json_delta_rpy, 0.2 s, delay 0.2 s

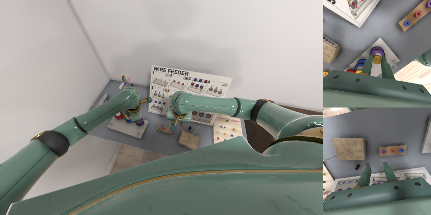R 318 -159 91, 0 0 -100, 43 90 0, 36. L 408 40 74, 0 0 -100, -100 -2 0, 24. Base. Head -15 58. Camera 108 -18 641, 51 -14 -85, -26 -97 0

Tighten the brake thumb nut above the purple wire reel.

{"right": {"position": {"x": 0.3, "y": 0.0, "z": 0.8}}, "left": {"position": {"x": -0.5, "y": 0.0, "z": 0.8}, "rotation": {"roll": 0.0, "pitch": 0.0, "yaw": 0.3}, "grip": 0.36}}
